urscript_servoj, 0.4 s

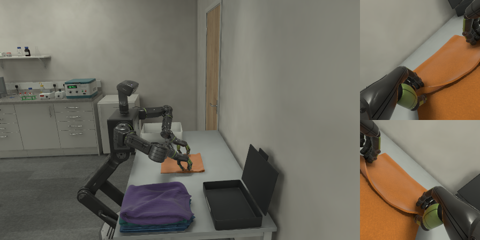R joints 84 45 -113 130 16 -73 98, 436 -119 25, 21 3 -98, 97 14 21, 22, tips 15 29 124, 22 65 126, 3 67 125, -14 67 122, -29 70 110. L joints 86 39 -114 129 18 -77 103, 438 95 27, 21 -3 -98, -97 11 -21, 22, tips 15 -29 124, 21 -65 126, 4 -66 126, -13 -66 122, -29 -69 111. Torso joints 365. Base. Camera 377 -1648 852, 2 95 -30, 100 -2 -2
servoj([1.4614, 0.7861, -1.9734, 2.2770, 0.2834, -1.2669, 1.7137]) # right
rq_move(198) # right
set_thumb([0.015, 0.029, 0.124]) # right
set_index([0.022, 0.065, 0.126]) # right
set_middle([0.003, 0.067, 0.125]) # right
set_ring([-0.014, 0.067, 0.122]) # right
set_little([-0.029, 0.070, 0.110]) # right
servoj([1.4945, 0.6730, -1.9952, 2.2521, 0.3179, -1.3383, 1.7995]) # left
rq_move(197) # left
set_thumb([0.015, -0.029, 0.124]) # left
set_index([0.021, -0.065, 0.126]) # left
set_middle([0.004, -0.066, 0.126]) # left
set_ring([-0.013, -0.066, 0.122]) # left
set_little([-0.029, -0.069, 0.111]) # left
set_torso([0.365])
set_base([0.000, 0.000, 0.0000])

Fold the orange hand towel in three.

rq_move(160) # right
set_thumb([0.015, 0.021, 0.124]) # right
set_index([0.021, 0.073, 0.126]) # right
set_middle([0.004, 0.073, 0.125]) # right
set_ring([-0.012, 0.072, 0.122]) # right
set_little([-0.028, 0.074, 0.109]) # right
rq_move(157) # left
set_thumb([0.015, -0.021, 0.124]) # left
set_index([0.021, -0.072, 0.125]) # left
set_middle([0.004, -0.073, 0.125]) # left
set_ring([-0.013, -0.073, 0.121]) # left
set_little([-0.027, -0.075, 0.110]) # left
